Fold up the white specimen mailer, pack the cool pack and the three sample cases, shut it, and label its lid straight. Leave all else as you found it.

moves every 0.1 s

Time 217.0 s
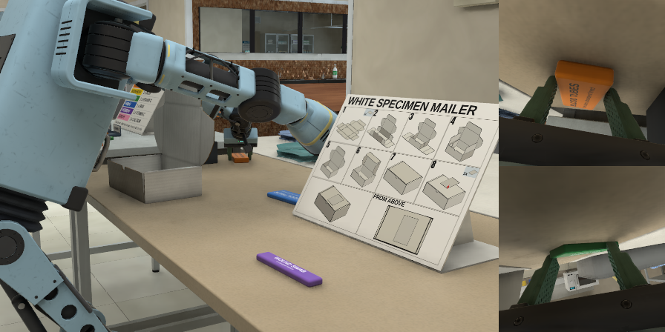C510 R592582587566554448562500578060e505519569 L490582743495575565400500493057e423508694

R501500500500500500497
hold
R500501500500500500497
L500500500500500500497
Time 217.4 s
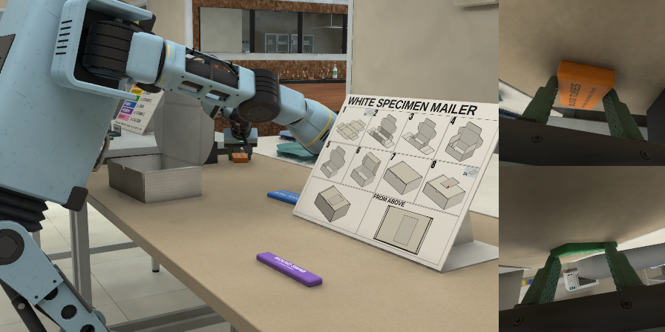C510 R593582587566553448562500578054e504519570 L490582743495575565400500493055e424508694

R500501500500500500497 L500500500500500500496
hold
R500500500500500500497 L500500500
hold
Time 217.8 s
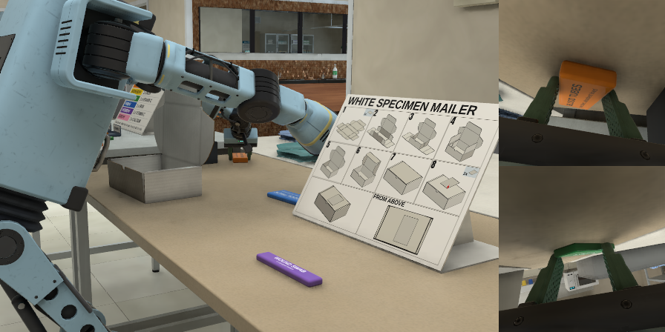C510 R592582587566553448562500579048e504519570 L490582743495575565400500493053e424508694

R500500500501500500497
hold
hold
R500500500
